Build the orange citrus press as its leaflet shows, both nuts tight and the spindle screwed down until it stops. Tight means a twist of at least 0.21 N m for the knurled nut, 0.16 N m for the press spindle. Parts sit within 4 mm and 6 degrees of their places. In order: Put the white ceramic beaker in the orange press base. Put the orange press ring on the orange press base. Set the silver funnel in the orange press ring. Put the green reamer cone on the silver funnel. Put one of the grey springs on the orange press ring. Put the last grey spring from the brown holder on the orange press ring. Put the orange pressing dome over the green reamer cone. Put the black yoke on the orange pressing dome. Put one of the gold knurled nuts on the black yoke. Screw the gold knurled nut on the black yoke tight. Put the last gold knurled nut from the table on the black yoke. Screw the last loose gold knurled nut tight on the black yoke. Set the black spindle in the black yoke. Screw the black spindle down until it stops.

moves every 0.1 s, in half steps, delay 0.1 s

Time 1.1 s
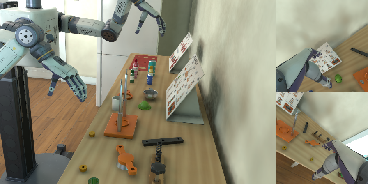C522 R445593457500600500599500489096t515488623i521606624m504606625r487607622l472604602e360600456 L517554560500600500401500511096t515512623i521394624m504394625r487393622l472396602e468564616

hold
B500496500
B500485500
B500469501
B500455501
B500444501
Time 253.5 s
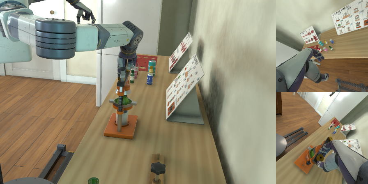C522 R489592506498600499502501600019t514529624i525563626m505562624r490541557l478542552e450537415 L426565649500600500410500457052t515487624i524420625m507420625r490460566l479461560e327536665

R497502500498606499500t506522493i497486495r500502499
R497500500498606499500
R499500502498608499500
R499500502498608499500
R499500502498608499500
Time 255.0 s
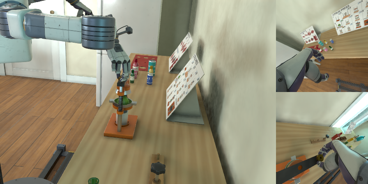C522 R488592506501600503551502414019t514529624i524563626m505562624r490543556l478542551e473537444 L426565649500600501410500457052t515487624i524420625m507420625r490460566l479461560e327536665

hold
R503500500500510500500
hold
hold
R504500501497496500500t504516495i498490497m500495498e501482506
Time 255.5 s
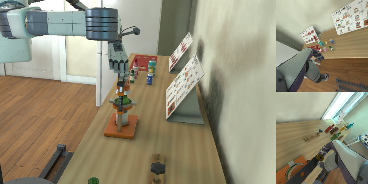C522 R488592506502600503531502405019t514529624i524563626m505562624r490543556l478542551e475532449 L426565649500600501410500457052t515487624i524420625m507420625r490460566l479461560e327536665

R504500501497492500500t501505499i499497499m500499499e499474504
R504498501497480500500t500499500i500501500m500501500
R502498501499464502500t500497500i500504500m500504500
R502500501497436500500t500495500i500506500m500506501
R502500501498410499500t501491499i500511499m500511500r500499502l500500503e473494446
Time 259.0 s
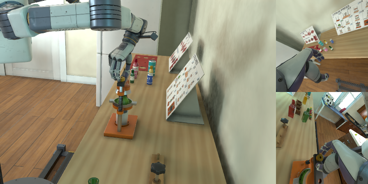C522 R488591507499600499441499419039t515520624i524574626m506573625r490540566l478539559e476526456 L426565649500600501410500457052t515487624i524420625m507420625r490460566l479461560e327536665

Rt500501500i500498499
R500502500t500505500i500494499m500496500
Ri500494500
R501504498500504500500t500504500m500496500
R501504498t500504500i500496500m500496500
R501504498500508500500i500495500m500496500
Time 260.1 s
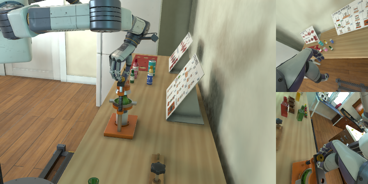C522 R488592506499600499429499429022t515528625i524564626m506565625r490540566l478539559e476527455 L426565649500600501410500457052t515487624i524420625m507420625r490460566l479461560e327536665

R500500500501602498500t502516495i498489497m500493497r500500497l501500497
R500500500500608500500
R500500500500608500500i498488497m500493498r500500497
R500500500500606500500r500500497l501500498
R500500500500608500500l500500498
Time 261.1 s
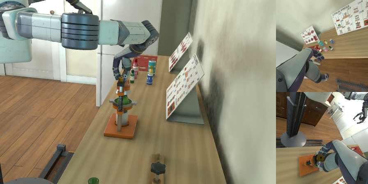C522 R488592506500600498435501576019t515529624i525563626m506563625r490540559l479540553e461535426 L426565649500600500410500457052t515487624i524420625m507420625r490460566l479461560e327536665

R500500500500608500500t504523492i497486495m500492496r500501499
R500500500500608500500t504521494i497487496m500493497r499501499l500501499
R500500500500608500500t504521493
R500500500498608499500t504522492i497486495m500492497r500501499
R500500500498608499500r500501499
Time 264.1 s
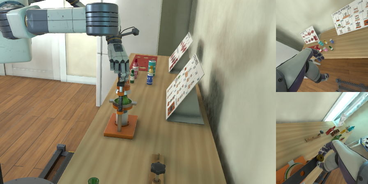C522 R489592506502600501539500408024t515526624i524565626m506565625r490543556l478542551e474529450 L426565649500600501410500457052t515487624i524420625m507420625r490460566l479461560e327536665

R498500499497400500500t500496500m500507500r500498506l501498505
R498500499498382499500i500501499m500502500r500499504l500499503e449498412
R497500498498374499500m500499500r500500503l500500502
R498500496498372499500i500499500r500500502l500500502
R500500497500374500500r500500502
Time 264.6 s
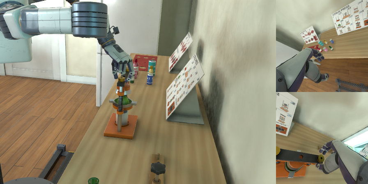C522 R489592507501600500593499463039t515520624i524574625m506574625r490540561l478539555e466528434 L426565649500600500410500457052t515487624i524420625m507420625r490460566l479461560e327536665

R501498498500380500500r500500502
R500498500501388498500r500500502l500500502
R500500500500398500500r500500502
R500502500502404501500r500500502
R501500498502408501500l501500501
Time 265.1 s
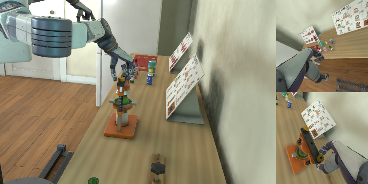C522 R488592506501600499584500554038t515520624i524573626m506573625r490540564l478539558e447536413 L426565649500600500410500457052t515487624i524420625m507420625r490460566l479461560e327536665

R501500498502408501500
R503500500502408501500
R503500500502406501500e520488516
R502500501502406501500
R500500500502400501500e547476537
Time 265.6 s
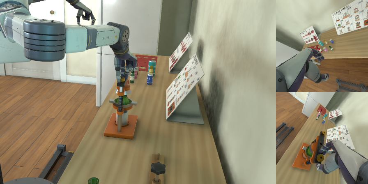C522 R488593506500600499525501597038t515520624i524573626m506573625r490540566l479539559e445537411 L426565649500600501410500457052t515487624i524420625m507420625r490460566l479461560e327536665

R500500500500390500500
R502498501500380500500e572474567
R502500501499374502500
R499500502499372502500e578478592
R499500502499372502500
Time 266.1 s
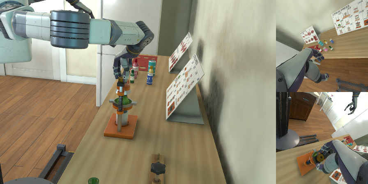C522 R489592506501600500440500580038t515520624i524573626m506573625r490540566l479539559e459532424 L426565649500600501410500457052t515487624i524420625m507420625r490460566l479461560e327536665

R500500500499370502500e565480599
R500500500499370502500
R500502500498370499500
R500502500498372499500e533490574
R501502498498374499500
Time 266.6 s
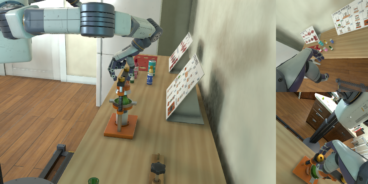C522 R489592506500600501401500489038t515520624i524573626m506573625r490540566l479539559e473529445 L427565649500600501410500457052t515487624i524420625m507420625r490460566l479461560e327536665

R501500498496390499500e515484545
R500500500497412498500
R500498500498448499500
R500500500
hold
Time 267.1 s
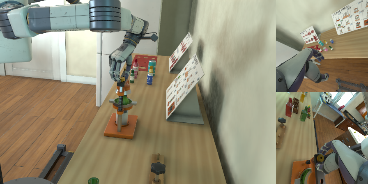C522 R489592506500600500439500421038t515520624i524573626m506573625r490540566l479539559e476527455 L426565649500600501410500457052t515487624i524420625m507420625r490460566l479461560e327536665

R501502498498500499500
hold
R500500500
Rt500505500i500494500m500495500
R500498500
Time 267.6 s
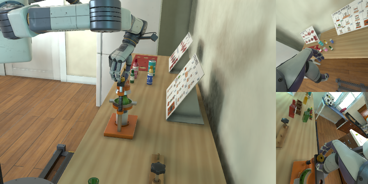C522 R489592506500600500441500420038t515520624i524573626m506573625r490540566l479539559e476527455 L426565649500600501410500457052t515487624i524420625m507420625r490460566l479461560e327536665

R500498500500502500500i500494500
R500498500500504500500t500504500i500494500m500495500
R500498500500508500500t500504500i500494500
R500500500500512500500t500504500i500493499m500495500
R500500500500522500500t500499500i500498499m500495500
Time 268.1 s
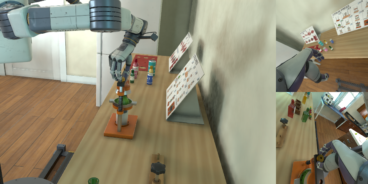C522 R489592506500600500439500421024t515526624i524564626m506566625r490540566l479539559e476527455 L426565649500600501410500457052t515487624i524420625m507420625r490460566l479461560e327536665

R500500500500536500500t500499500
R500500500500558500500t501506499i499496499m500499499
R502500501500582500500t502516496i499492498m500496497r500500498l500500498
R502500501501600498500t502518495i498490497m500493496r500500497
R500500500501606498500t501515496m500491497l501500497
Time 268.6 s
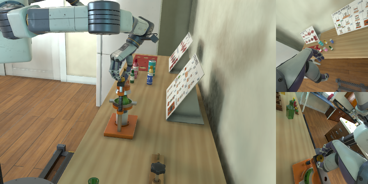C522 R489592506500600499415500448020t515528624i524562625m506564625r490540565l479539559e475529452 L426565649500600501410500457052t515487624i524420625m507420625r490460566l479461560e327536665

R500500500501608498500i498490497r500500497
R500500500502608501500t501516496i498489497m500490497r500500497l501501498
R502500501502608501500t502519494i498488496m499489495l500500498
R502500501500608500500t502521493i498488496m499489495r500500497l500500498
R502500501500606500500l500500498
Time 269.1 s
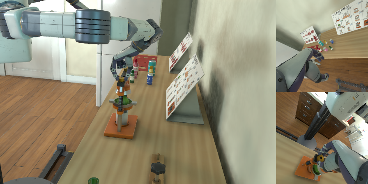C522 R488592506500600499405500532019t515529624i524561625m506564625r490540561l479540555e468533437 L426565649500600500410500457052t515487624i524420625m507420625r490460566l479461560e327536665

R502500501500608500500r500501497l500501498
R500500500500608497500l500501498
R501500498500608497500
R501500498500608497500r499501498l500501499
R501500498500608500500
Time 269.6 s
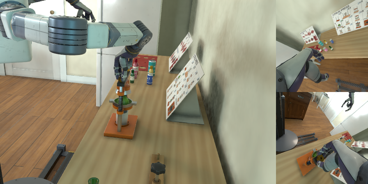C522 R488592506499600499464501593018t515529624i524561625m506564625r491541558l479541552e455536419 L426565649500600500410500457052t515487624i524420625m507420625r490460566l479461560e327536665

R501500498500606500500
R502500497500606500500
R501500498498608499500r500502499l500500499
R501500498498608499500
R500500497498610499500
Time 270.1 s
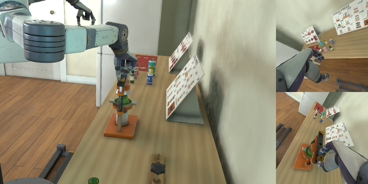C522 R488592506498600500547501588018t515530624i524561625m506564625r490542556l478541551e444539411 L426565649500600500410500457052t515487624i524420625m507420625r490460566l479461560e327536665

R500500497498610499500
R500500497497610498500
R500500497497608498500
R500500497498608499500
R500500497498608499500
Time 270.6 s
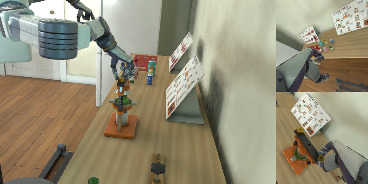C522 R488592507498600502598501520018t515530624i524561625m506564625r490543555l478541551e453537418 L427565649500600501410500457052t515487624i524420625m507420625r490460566l479461560e327536665

R500500497498610499500
R500500497498610499500t501513496i498490497m500492497
R498500499500610500500
R498500499500606500500t501514496
R497500500500596500500t501515495
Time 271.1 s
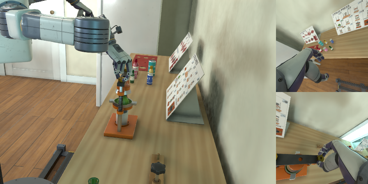C522 R489592507501600502578501437019t515529624i524561625m506564625r490543555l478541551e470538439 L427565649500600501410500457052t515487624i524420625m507420625r490460566l479461560e327536665

R497498500500582500500t501518495i498489496m500491497
R497498500500554500500t501515496i498490497m500492498
Rt501517495i497489496m500491497
Rt502519494i497488496m500489496
Rt502521493i497487495
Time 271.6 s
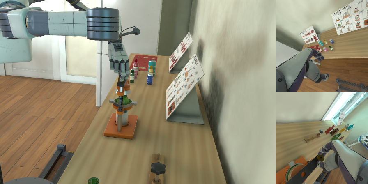C522 R489592507503600501532500405019t515529624i524561626m506564625r490543555l478541551e475532450 L427565649500600501410500457052t515487624i524420625m507420625r490460566l479461560e327536665

hold
R497500500500500500500
hold
hold
hold
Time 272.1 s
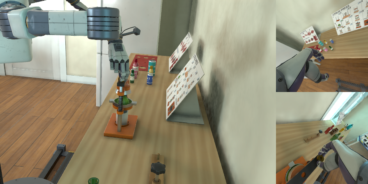C522 R489592506503600501531500405018t515529624i524561625m507564625r490543555l478541551e475532450 L427565649500600501410500457052t515487624i524420625m507420625r490460566l479461560e327536665

R497498500502496501500t501514496i499492497m499493497
R498498503502492501500t500503499i500498499m500498499e498490499
R498500503500480500500t500498500i500502500m500502500e496480492
R499500502500462500500t500496500i499503500m500504500
R499500502500434500500t500493500i500508500m500506500r500499501l500500501
R500500500500410500500t500491500i500512500m500509500r500498504l500499503e471488447
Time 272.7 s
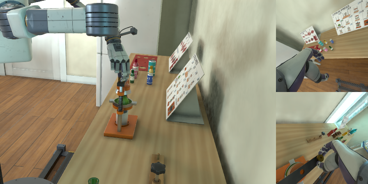C522 R489592507502600501546500411025t515526624i524564626m506567625r490543555l478541551e474529449 L426565649500600501410500457052t515487624i524420625m507420625r490460566l479461560e327536665

R500500500498390499500t500495500i500511499m500506500l501497504
R500500497498378499500i499505500r500498506l501498505
R498500499498374499500i499500500r500500504l501499503
R501500498498374499500i500498500r500500503e408530380
R503500500500378497500r500500502l500500502
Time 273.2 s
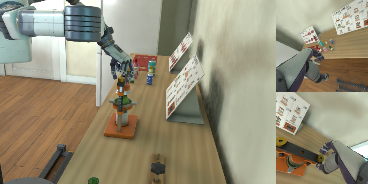C522 R488592507500600500599500483039t515520624i523575625m506574625r490541562l479539556e464530431 L426565649500600500410500457052t515487624i524420625m507420625r490460566l479461560e327536665

R503500500501382498500r500500502
R500500500501392498500r500500502
R500500500503400500500r500500502l501500502
R503500500502406501500
R503500500502408501500
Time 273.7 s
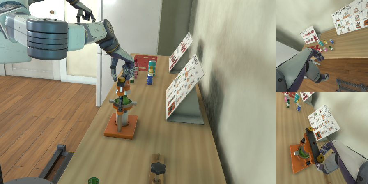C522 R488593507500600500575500566039t515520624i524573625m506574625r490541565l479539559e446537412 L426565649500600500410500457052t515487624i524420625m507420625r490460566l479461560e327536665

R503500500503408500500r500499501
R503500500503408500500e510490510
R503500500501406498500
R503498500500402500500
R502502501500394500500e559474548
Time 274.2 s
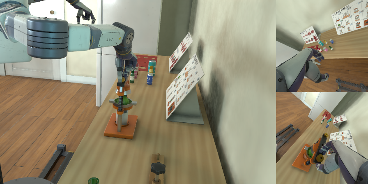C522 R489593506501600500510500599039t515520624i524573625m506574625r490540566l479539559e446536412 L426565649500600501410500457052t515487624i524420625m507420625r490460566l479461560e327536665

R503502500499384502500
R503500500500376500500
R502500501500372500500
R500500503500370500500e576484595
R500500503499372502500
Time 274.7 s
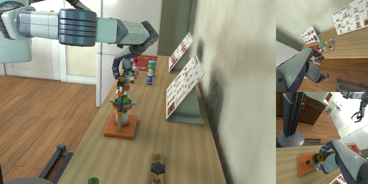C522 R489593506500600501425500566039t515520624i524573625m506574625r490540566l479539559e461532427 L427565649500600501410500457052t515487624i524420625m507420625r490460566l479461560e327536665

R500500500499370502500e560484598
R500502500497370500500
R501502498498370499500e537484580
R500502500498370499500
R498498499498380499500
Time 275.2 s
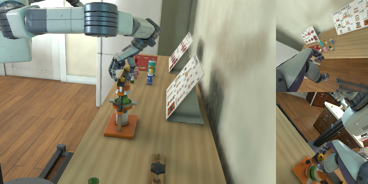C522 R489593507499600501405500468039t515520624i524573625m506574625r490540566l479539559e474529448 L427565649500600501410500457052t515487624i524420625m507420625r490460566l479461560e327536665

R498500499497400498500e511490534
R500500500498430499500
R500500500498464499500
hold
R501500498
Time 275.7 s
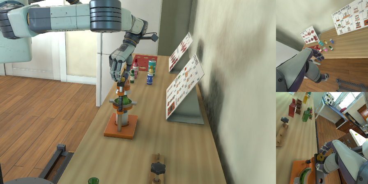C522 R489593507499600500441500420039t515520624i524573625m506574625r490540566l479539559e476527456 L426565649500600501410500457052t515487624i524420625m507420625r490460566l479461560e327536665

R501500498500500500500
hold
R500500500
Rt500504500i500496500m500495500
hold
R498500499500502500500t500504500i500496500m500495500
R497500500500504500500t500504500i500496500m500495500
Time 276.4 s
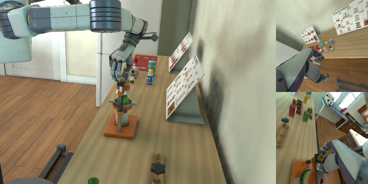C522 R489593507499600500441500419033t515522624i524571625m506570625r490540566l479539559e476527456 L426565649500600501410500457052t515487624i524420625m507420625r490460566l479461560e327536665

R496500499500506500500i500496500m500495500
R498500499500510500500t500503500i500496500m500495500
R500500500500516500500t500504500i500496500m500499499
R500500500500528500500i500496500
R500500500500544500500t500501500i500501500
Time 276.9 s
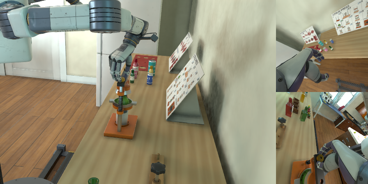C522 R488593506499600500436500424023t515527624i524565625m506565626r490540566l479539559e476527455 L426565649500600501410500457052t515487624i524420625m507420625r490460566l479461560e327536665

R500500500500570500500t501507498i499497499m500495499r500500499l500500499
R500502500500592500500t502514496i499494498m500492498r500500497l500500497
R501500498500606500500t502516496i499492498m500491498l501500497
R500500497500608500500t502517495i499491497m499492497r500500497
R500500497500608500500t503519494i498490497m499491496r500500497l501501497
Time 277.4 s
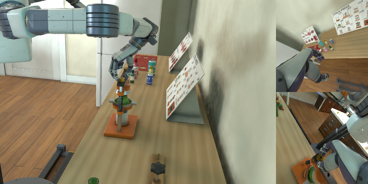C522 R488593507500600500404500472020t514529624i524564625m507563625r490540564l479539557e474530448 L427565649500600500410500457052t515487624i524420625m507420625r490460566l479461560e327536665

R500500497500608500500t504520493m499490496
R500500497500608500500r500500497
R498500499500608500500r500500497l500500498
R498500499500608500500
R498500499500608500500
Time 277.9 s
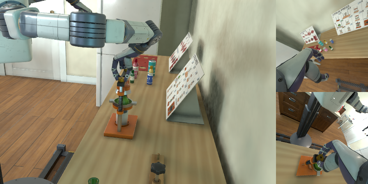C522 R489593507500600499416500555019t515530624i523564625m506562624r490540560l479540554e465534432 L427565649500600500410500457052t515487624i524420625m507420625r490460566l479461560e327536665

R498500499500608500500i499490497m500492497r500501498l500501498
R498500499500610500500
R498500499501610498500
R496500499501608498500r499501499l500501499
R497500500501606498500
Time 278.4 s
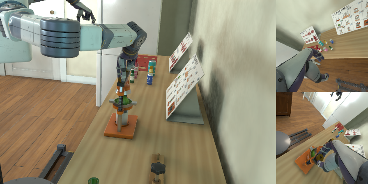C522 R489593506499600499489501599018t515530624i524564625m506562625r491541557l479541551e450537416 L427565649500600500410500457052t515487624i524420625m507420625r490460566l479461560e327536665

R496500502500608500500
R498500503500608500500m500491496r500502499
R498500503498608499500
R498500503498608499500
R499498504498610499500
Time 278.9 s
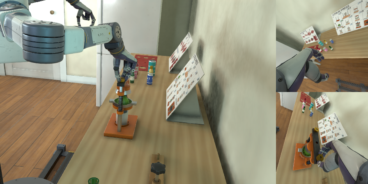C522 R489593506498600500569501573018t514530624i524564625m506562624r490543556l478541551e444539411 L426565649500600501410500457052t515487624i524420625m507420625r490460566l479461560e327536665

R500498503501608498500
R500498503500608497500
R500498503498608499500
R502498504498608499500
R502498504498608499500
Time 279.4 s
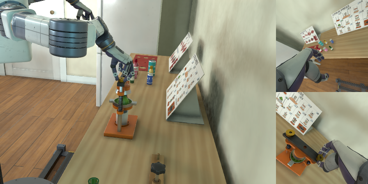C522 R488593506499600502600501493018t515529624i524564625m506562624r490543556l478541551e458537423 L426565649500600501410500457052t515487624i524420625m507420625r490460566l479461560e327536665

R502498504498608499500
R502500504500608500500
R502500501500604500500
R502498501500592500500
R503498502497570500500t506520494
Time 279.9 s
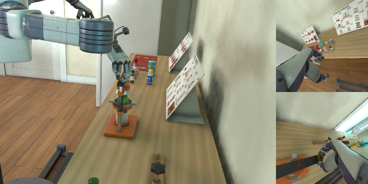C522 R488593506501600503560502420018t514529624i524563625m506562624r490543556l478541551e472538443 L426565649500600501410500457052t515487624i524420625m507420625r490460566l479461560e327536665

R504498501497540500500
hold
hold
hold
R503500500500500500500
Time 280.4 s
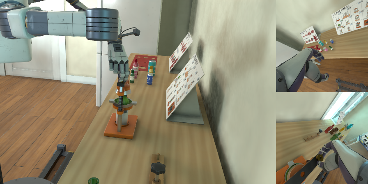C522 R488593506501600502531501405019t515529624i524563625m506561624r490543556l478541551e475532450 L426565649500600501410500457052t515487624i524420625m507420625r490460566l479461560e327536665

hold
hold
R503500500
Rt503514496i499494498m500495498
R503500500500496500500t501503500i500499500m500499500
R504498501498490499500t500498500i500502500m500502500e498484499
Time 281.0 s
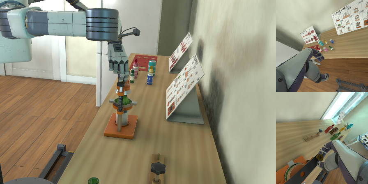C522 R488593506501600502531501405019t515529624i524563625m506561624r490543556l478541551e475532450 L426565649500600501410500457052t515487624i524420625m507420625r490460566l479461560e327536665

R504498501498478499500t500497500i500504500m500504500
R502498501498458499500t500494500i500507500m500508500r500500501l500500501e491478485
R500500500498430499500t500493499i500507500m500511500r500498504l500499503
R498500499498406499500t500495500m500508501r500499503l501497504
R498500499498390499500i500503500r500498506l501498505e456498423
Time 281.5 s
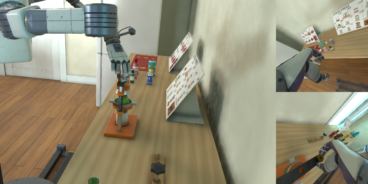C522 R489593506501600501554500416032t515522624i524570625m506569624r490542557l478541552e473529447 L427565649500600500410500457052t515487624i524420625m507420625r490460566l479461560e327536665

R498500499497384500500r500499505l500499503
R500500500498380499500r500500504l500500502
R500500500500380500500r500500502l500500502
R500500500500380500500r500500502
R500498500500382500500
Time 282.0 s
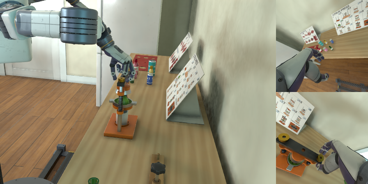C522 R488593506500600500600500493039t515520624i524573625m506574625r490541564l478539557e460532425 L427565649500600500410500457052t515487624i524420625m507420625r490460566l479461560e327536665

R502498501501390498500r500500502l500500502
R503500502501400498500
R503500502502406501500
R503500500502406501500
R503498500502408501500
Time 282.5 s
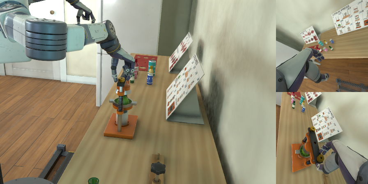C522 R488593507501600499569501572039t515520624i524573625m506574625r490541566l478539559e445538411 L426565649500600500410500457052t515487624i524420625m507420625r490460566l479461560e327536665

R501498498502408501500e513490510
R502498501502408501500
R502498501502410501500
R500500503502416501500e543484536
R500500503502436501500
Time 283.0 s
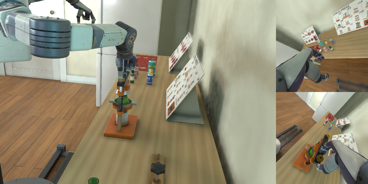C522 R488592506500600499502501600039t515520624i524573625m506574625r490541566l478539559e448536414 L426565649500600501410500457052t515487624i524420625m507420625r490460566l479461560e327535665

R502498501501464498500
hold
hold
hold
hold
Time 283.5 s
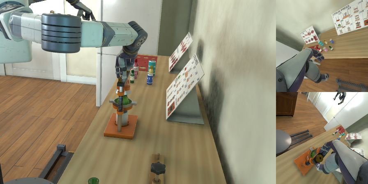C522 R489592507501600500473500596039t515520624i524573625m506574625r490541566l478539559e453534418 L426565649500600501410500457052t515487624i524420625m507420625r490460566l479461560e327536665

hold
R498502499499502502500t500505500i500496500m500495500
hold
R498504496500504500500m500495500
R498502496500506500500t500504500i500496500m500495500
